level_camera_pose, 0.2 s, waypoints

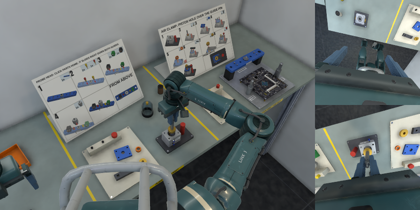R 59 865 669, 0 100 0, -81 0 -59, 13. L -359 659 271, 0 100 0, 82 0 57, 110. Base. Camera 1860, 0 76 65, 100 0 0
R515716417500600500419500441013 L410665318500600500582500557110 B500500500

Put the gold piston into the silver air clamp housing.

R515717417500600500417500444000
